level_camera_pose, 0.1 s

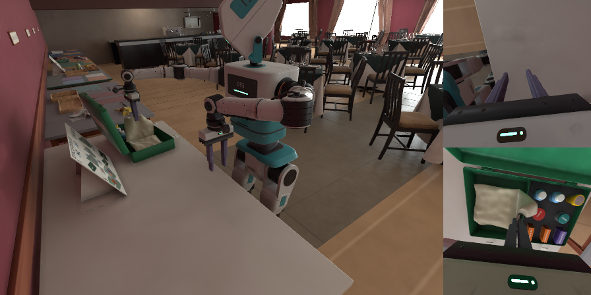R -539 519 1361, -1 100 2, -64 -2 77, 4. L -33 524 814, 0 100 0, -82 0 -57, 50. Base. Camera 1500, -2 48 88, 100 3 0
R365630590499600502436498577004 L492631454500600500418500443050 B500500500

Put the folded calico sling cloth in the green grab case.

R368633586497600504436495577005 L492631453
